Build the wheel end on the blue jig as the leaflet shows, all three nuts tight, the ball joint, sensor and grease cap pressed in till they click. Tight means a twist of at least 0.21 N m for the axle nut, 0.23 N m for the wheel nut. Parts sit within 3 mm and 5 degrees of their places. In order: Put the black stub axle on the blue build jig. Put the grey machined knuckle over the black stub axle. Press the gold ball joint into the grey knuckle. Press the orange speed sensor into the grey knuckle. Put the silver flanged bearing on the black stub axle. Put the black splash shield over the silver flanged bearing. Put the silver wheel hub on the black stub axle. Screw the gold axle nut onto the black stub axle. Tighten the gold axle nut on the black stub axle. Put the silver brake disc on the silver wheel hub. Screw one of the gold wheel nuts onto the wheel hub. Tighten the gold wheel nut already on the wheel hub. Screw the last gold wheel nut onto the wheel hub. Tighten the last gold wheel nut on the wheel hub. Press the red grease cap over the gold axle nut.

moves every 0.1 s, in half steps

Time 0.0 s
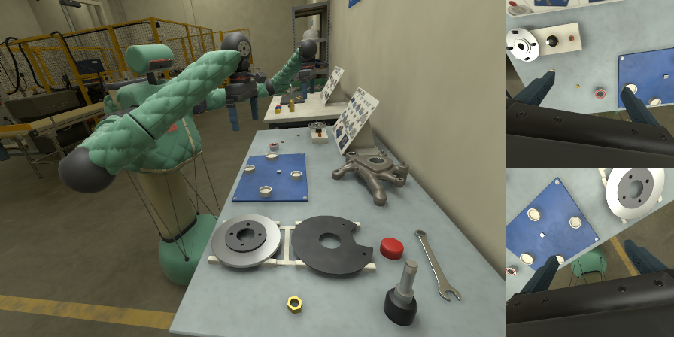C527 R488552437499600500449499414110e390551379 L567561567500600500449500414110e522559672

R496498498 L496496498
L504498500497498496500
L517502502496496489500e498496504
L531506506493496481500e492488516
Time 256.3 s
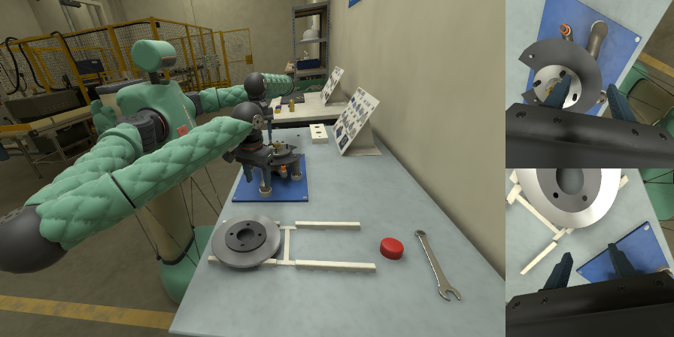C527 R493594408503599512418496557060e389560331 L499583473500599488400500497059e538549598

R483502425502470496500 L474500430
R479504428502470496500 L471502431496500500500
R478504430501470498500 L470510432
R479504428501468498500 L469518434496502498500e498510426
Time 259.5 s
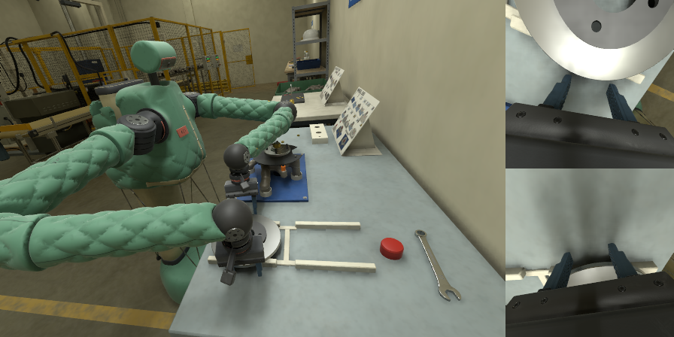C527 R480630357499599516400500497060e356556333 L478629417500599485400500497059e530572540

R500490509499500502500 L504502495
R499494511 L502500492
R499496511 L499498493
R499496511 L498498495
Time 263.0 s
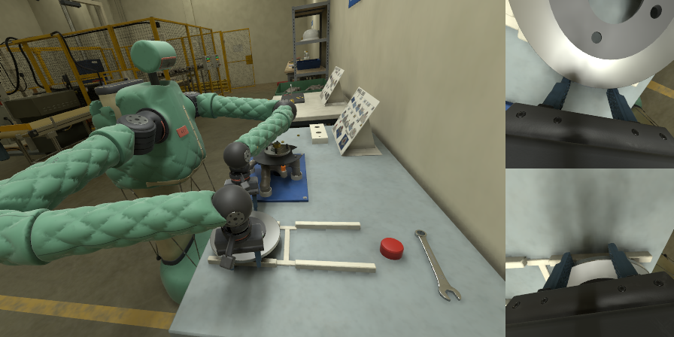C527 R480625359499599513400499496060e356556333 L479626414500599488400500498060e529569537

hold
hold
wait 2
R501480529 L503472490
R504466538 L505460498
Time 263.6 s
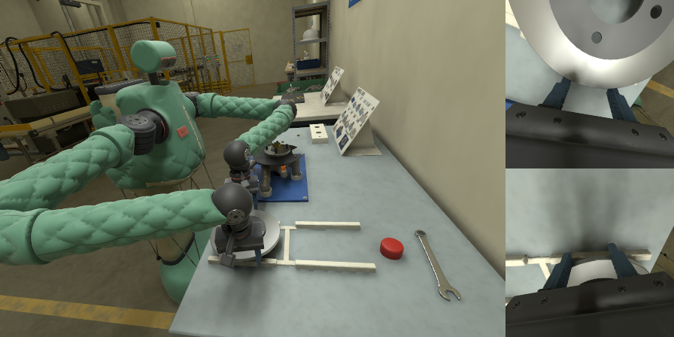C527 R480623360499599513400499497060e356556333 L480624415500599488400500498060e529569537

R507454546 L507448508
R507450550 L507442512
R509448551 L509438513
R510444549 L509438513
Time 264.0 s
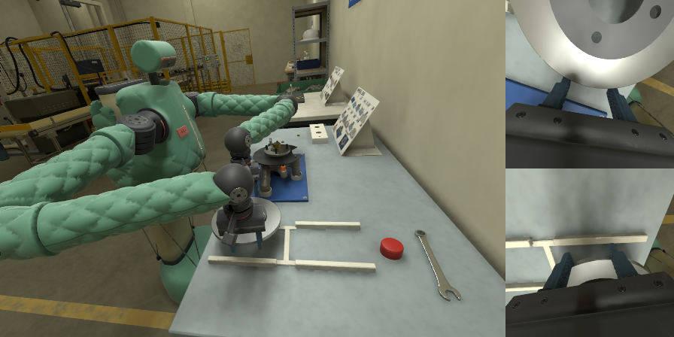C527 R482614366499599513400499497060e359556332 L481615421500599488400500498060e532564542

R510448549 L509442513e507478517
R510448549e530512497 L507444512
R511450552 L508444515
R513446557 L510442520491498500500
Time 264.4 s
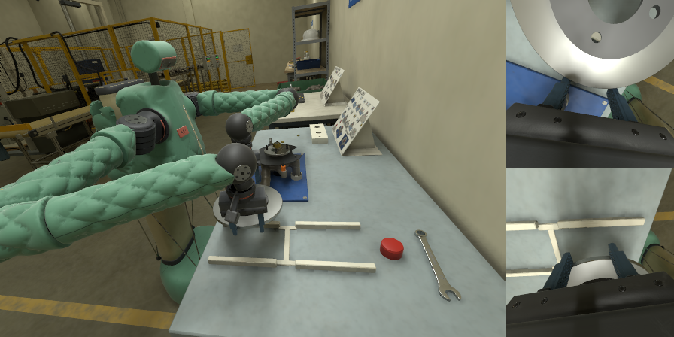C527 R484605372498599513400499496060e363557332 L483606427501599488400500498060e534557548

R512456563 L509452527
R513458562 L512452526
R514460562507498499500 L514454527
R514462564 L514458527
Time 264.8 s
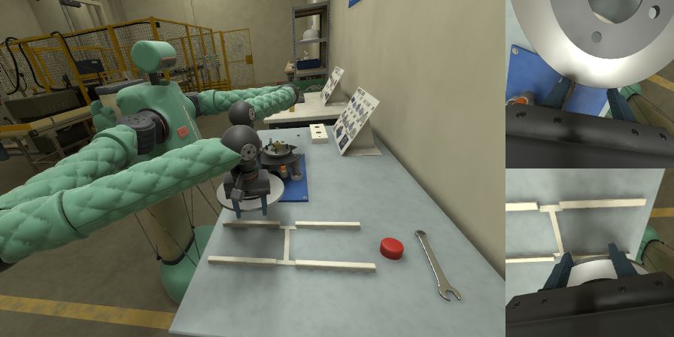C527 R487599381498599512400499496060e370559331 L486598436501599488400500498060e536554557

R514462564e546506497 L514458527
R513462566 L513458528
R515460567 L513458528
R515460570 L515460529
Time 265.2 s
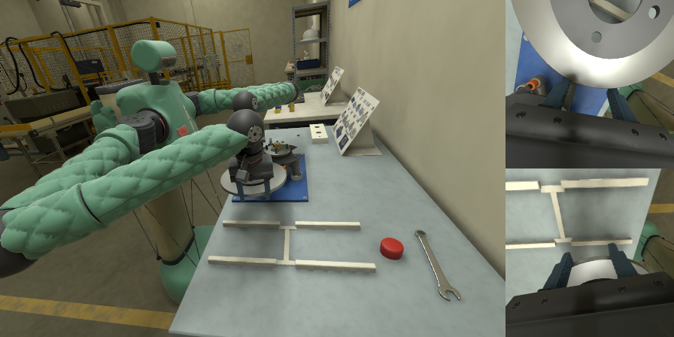C527 R491593390498599512400498496060e378560331 L490592445501599488400500498060e537551566

R515462567 L514462527
R515464567e553504501 L514462527491498500500
R515470570 L516466527
R516472572 L517472530
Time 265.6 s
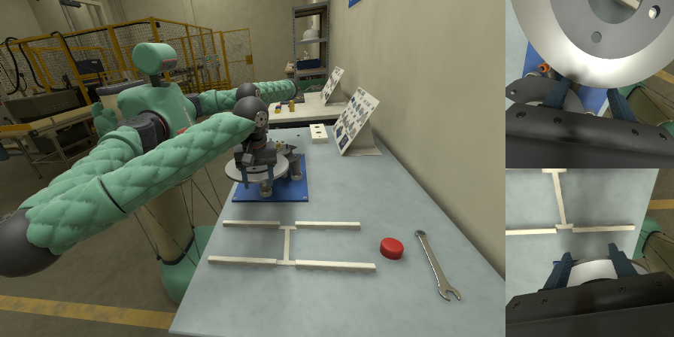C527 R494588400498599512400498496060e388561331 L493588455501599488400500498061e538550576

R517478575 L518476533
R516488574 L517486535
R515490576 L516488536e501510549
R516490574508496497500 L514488536
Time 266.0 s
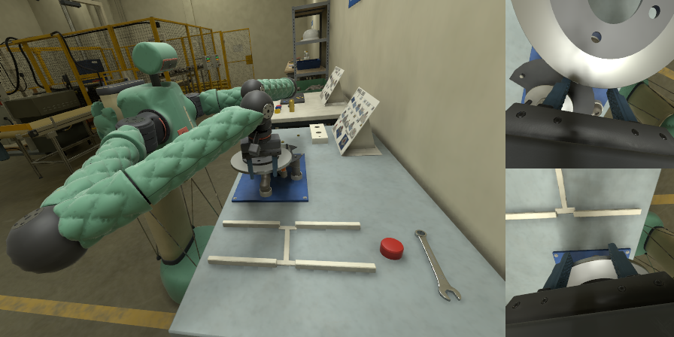C527 R498587411498599512400498496060e399562333 L497587466501599488400501498061e538550588

R516488574 L515486534
R516488574 L517488535
R516488574 L518486535
R516490577 L518488535
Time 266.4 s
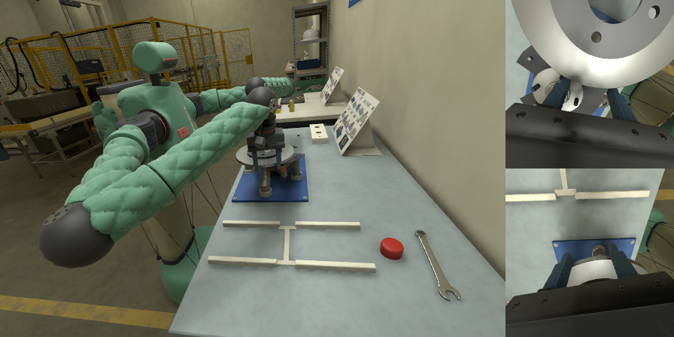C527 R502587422498599512400499496060e410563335 L501586477501599488400501498061e538551601

R517490575 L514488536
R517490575 L512488535
R515490576 L512488535
R515490576 L512488535e490510553
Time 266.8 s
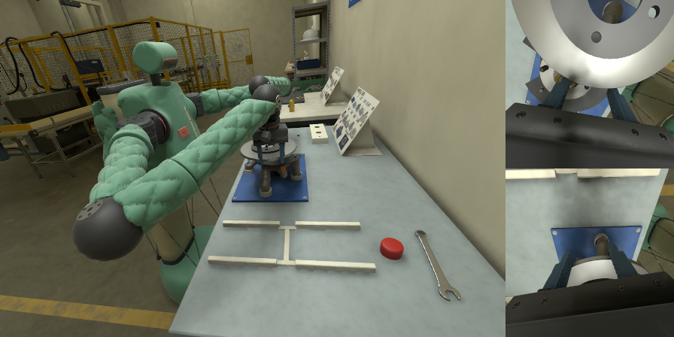C527 R506587433498599512400499495060e422564338 L505587488501599488400501497061e536552613

R515490576 L513488537
R516490577510498498500 L515488538
R516492574 L514488536
R517490575 L514488536493498501500
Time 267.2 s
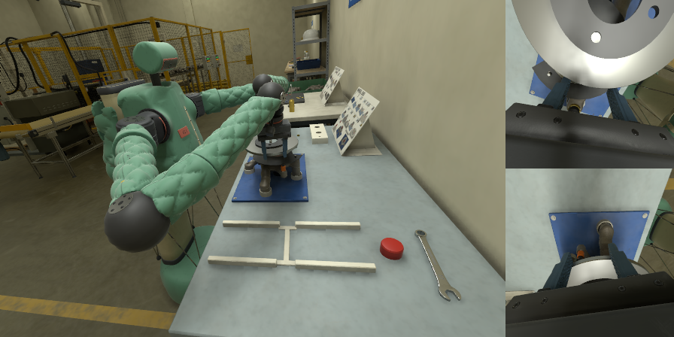C527 R510587444498599512400499495060e433565343 L508586499501599488400501497061e532553626

R516490574 L516488536
R515488571 L517490535
R514488573 L516488536
R514490573e557504534 L516488536
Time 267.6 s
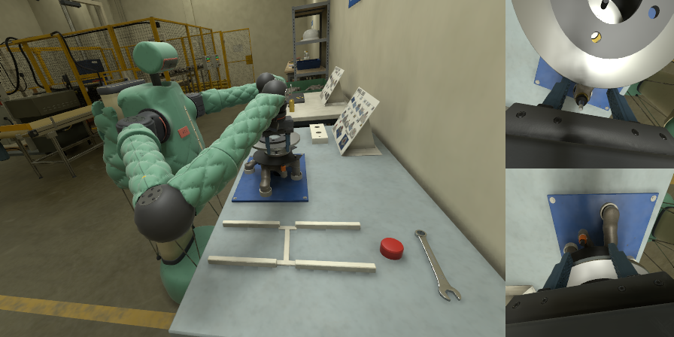C527 R514587455498599512400499495060e444566348 L512586510501599488400500496061e528554638

R512494568 L516494532
R509500560 L514504522
R504518546 L509520509
R500528533 L504528495
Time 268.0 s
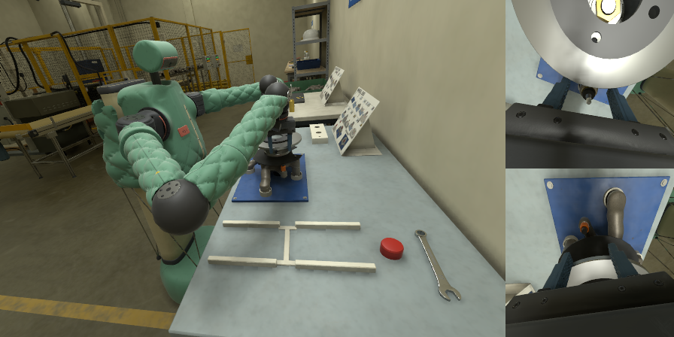C527 R516592462498599512400499495060e451567353 L515591517501599488400500497061e524556647

R497526525 L500524487
R496514522 L499512484
R496500522 L498500486
L498492486491498500500
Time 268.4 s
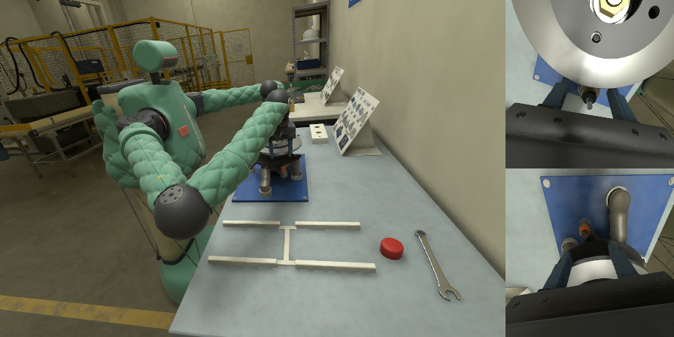C527 R516596463498599512400499495060e451570353 L515595518501599488400500497061e523560648

hold
L499490484
hold
R497492521 L498492481
R495492520 L498494481
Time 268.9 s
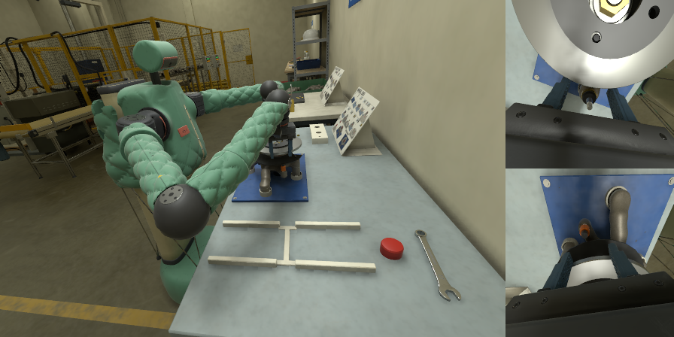C527 R516596463498599512400499495060e451570353 L515596518501599488400500497061e523560648

R495492520 L497494483
R494492522 L497494483
R494494522 L497494483
R495494520 L497494483
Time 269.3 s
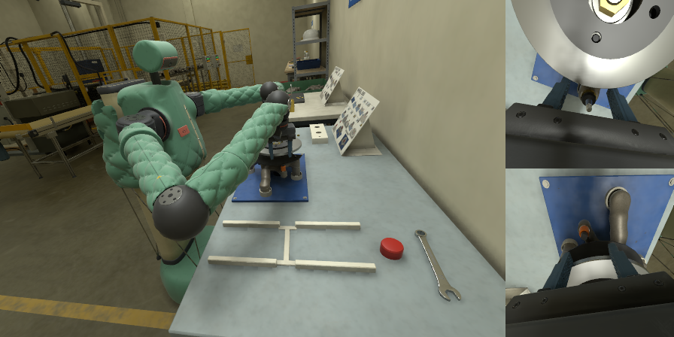C527 R516597462498599512400499495060e450570353 L515597517501599488400500497061e523561648

R495494520 L498494481
L497494483
R496492522
hold
